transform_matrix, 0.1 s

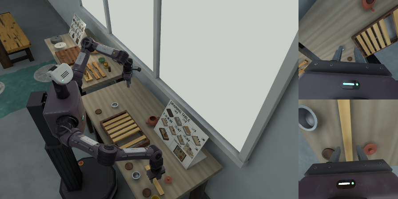R 569 -379 46, 0 0 -100, 95 32 0, 50. L 465 295 314, 0 0 -100, -28 -96 0, 37. Base. Camera 436 -1082 1440, 10 72 -69, 99 -14 -1
right matrix: -0.324 0.946 -0.004 0.569 0.946 0.324 -0.001 -0.379 0.001 -0.004 -1.000 0.046; gripper: 0.050
left matrix: 0.959 -0.283 -0.001 0.465 -0.283 -0.959 0.001 0.295 -0.002 0.000 -1.000 0.314; gripper: 0.037
base: 0.000 0.000 0.000

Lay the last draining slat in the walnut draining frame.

right matrix: -0.324 0.946 -0.004 0.569 0.946 0.324 -0.001 -0.379 0.001 -0.004 -1.000 0.032
left matrix: 0.959 -0.283 -0.001 0.465 -0.283 -0.959 -0.001 0.294 -0.001 0.001 -1.000 0.314
